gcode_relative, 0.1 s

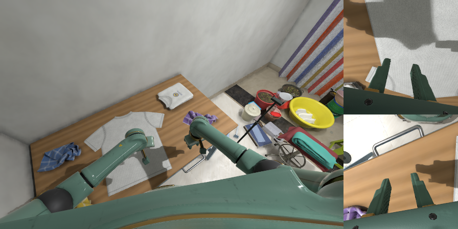R 363 -185 906, 0 0 -100, -26 96 0, 35. L 397 74 936, 30 -5 -95, 4 100 -4, 36. Base. Head -10 55. Camera 84 -13 1636, 57 -10 -82, -17 -98 0

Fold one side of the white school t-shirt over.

T1 G91 G1 X-3.4 Y6.0 Z-1.6
T2 G91 G1 X14.4 Y0.1 Z0.6 A0.1 B-2.5 C-2.8 S35.9
